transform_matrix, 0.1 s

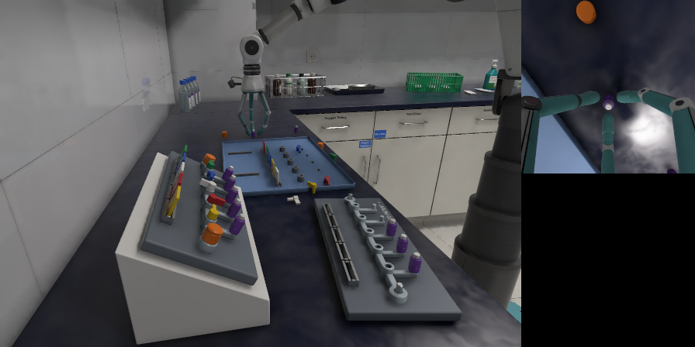R 301 -718 22, 0 0 -100, -100 -5 0, 26, tips 0 -19 199, 17 10 199, -17 10 199. Base. Camera 947 233 326, -53 -75 -38, -81 58 -2
matrix: 0.048 -0.999 0.000 0.301 -0.999 -0.048 -0.002 -0.718 0.002 0.000 -1.000 0.022; gripper: 0.026; thumb: 0.000 -0.019 0.199; index: 0.017 0.010 0.199; middle: -0.017 0.010 0.199
base: 0.000 0.000 0.000

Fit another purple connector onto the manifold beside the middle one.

matrix: 0.048 -0.999 0.001 0.300 -0.999 -0.048 -0.004 -0.718 0.004 -0.001 -1.000 0.021; gripper: 0.025; thumb: 0.000 -0.018 0.199; index: 0.016 0.010 0.199; middle: -0.016 0.009 0.199
